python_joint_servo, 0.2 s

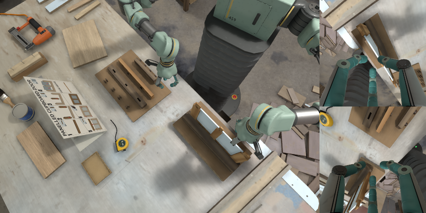R joints 90 41 -92 117 -129 100 60, 473 -155 267, 14 6 -99, -96 26 -12, 39, tips 0 -27 147, 24 14 146, -24 14 146. L joints 101 42 -94 92 -120 114 -3, 537 245 348, 0 0 -100, 96 -27 0, 30, tips 0 23 146, 20 -11 146, -20 -11 147. Torso joints 488. Base. Camera 832 103 1157, -25 -23 -94, -57 82 -4
right.servo_j([1.568, 0.709, -1.601, 2.034, -2.251, 1.741, 1.055])
right.gripper.move(0.039)
right.move_thumb(0.000, -0.027, 0.147)
right.move_index(0.024, 0.014, 0.146)
right.move_middle(-0.024, 0.014, 0.146)
left.servo_j([1.764, 0.728, -1.639, 1.599, -2.090, 1.987, -0.061])
left.gripper.move(0.030)
left.move_thumb(0.000, 0.023, 0.146)
left.move_index(0.020, -0.011, 0.146)
left.move_middle(-0.020, -0.011, 0.147)
torso.move(0.488)
base.move(0.000, 0.000, 0.000)

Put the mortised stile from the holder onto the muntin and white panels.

right.servo_j([1.513, 0.840, -1.646, 2.061, -2.303, 1.677, 0.989])
right.gripper.move(0.041)
right.move_thumb(0.000, -0.028, 0.147)
left.servo_j([1.764, 0.727, -1.640, 1.598, -2.090, 1.988, -0.061])
